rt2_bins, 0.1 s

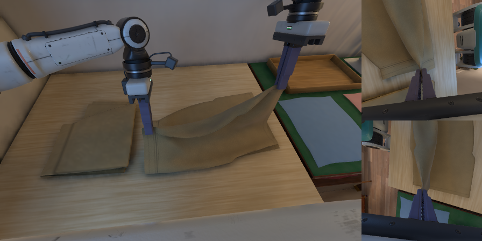R 486 -348 976, -37 0 -93, 93 -1 -37, 3. L 415 63 896, -39 0 -92, -92 1 39, 5. Base. Head -6 54. Camera 143 -7 1312, 58 -6 -81, -10 -100 0

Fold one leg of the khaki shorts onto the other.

0 135 128 122 128 127 128 244 132 128 125 128 132 128 255 128 128 128 128 128
